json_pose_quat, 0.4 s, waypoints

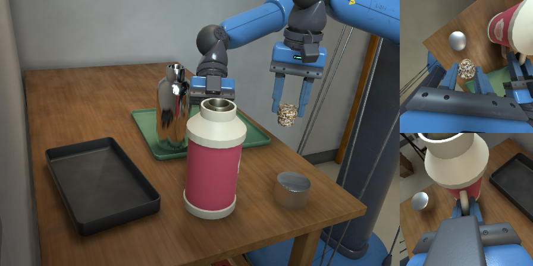R 568 -47 120, 41 58 -71, 82 -57 0, 18. L 450 46 194, 0 0 -100, 60 -80 0, 40. Base. Camera 1001 454 461, -56 -69 -46, -80 60 7
{"right": {"position": [0.568, -0.047, 0.120], "rotation": [0.177, -0.819, -0.426, -0.341], "gripper": 0.018}, "left": {"position": [0.450, 0.046, 0.194], "rotation": [0.001, -0.949, -0.315, -0.001], "gripper": 0.040}, "base": [0.000, 0.000, 0.000]}

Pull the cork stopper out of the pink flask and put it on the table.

{"right": {"position": [0.567, -0.047, 0.121], "gripper": 0.000}, "left": {"position": [0.371, 0.063, 0.102], "rotation": [0.002, -0.977, -0.211, -0.001], "gripper": 0.030}}
